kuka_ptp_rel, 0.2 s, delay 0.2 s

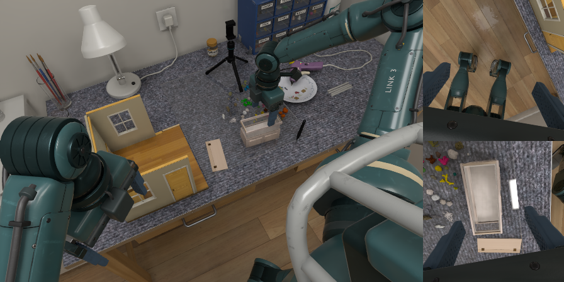R joints 3 132 -35 112 127 -52 127, 299 -506 152, 1 1 -100, -74 68 0, 80. L joints 113 7 -72 75 109 -115 76, 416 -7 391, 0 0 -100, 0 -100 0, 110. Torso joints 305. Camera 198 72 810, 27 -52 -81, -93 -36 -7

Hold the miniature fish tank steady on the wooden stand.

R: PTP_REL {A1 -0.44, A2 -0.30, A3 0.01, A4 -0.50, A5 0.08, A6 -0.01, A7 0.47}
